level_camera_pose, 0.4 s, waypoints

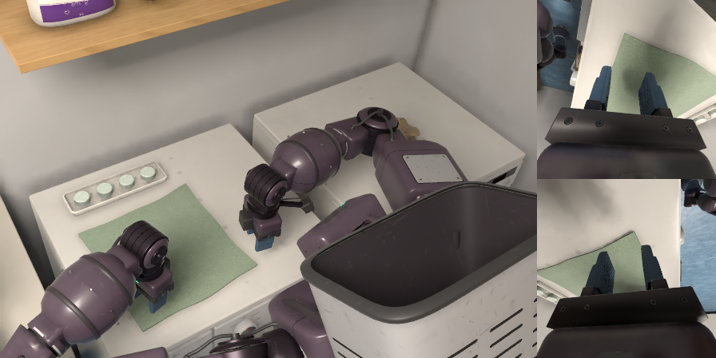R 35 1029 869, -3 100 5, 38 6 -92, 40. L -188 1027 699, -4 100 4, -77 -6 64, 41. Camera 1123, 4 70 72, 100 -5 0
R509757467497600505538506408040 L453757425496600504423494564041

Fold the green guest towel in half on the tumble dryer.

R502765462496600505559507420040 L454765425496600505440494579041
